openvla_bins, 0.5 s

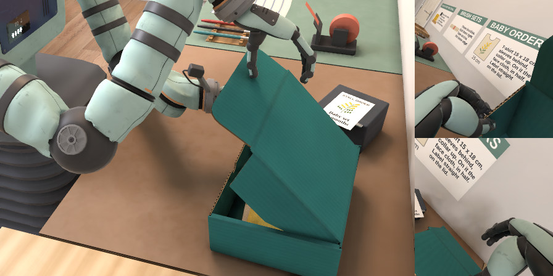R 108 -100 705, 13 79 60, 95 7 -31, 65, tips 13 1 104, 18 79 105, 3 79 105. L 132 -61 849, 78 46 -43, -62 50 -61, 0, tips 12 -32 104, 18 -44 105, 3 -44 105. Base. Camera 642, 0 -78 -63

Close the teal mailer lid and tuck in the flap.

122 143 142 127 129 127 213 127 127 127 128 128 128 128 128 128 128 128 128 128 128 128 0 128 128 128 128 128 128 128 128 128 128 128 128
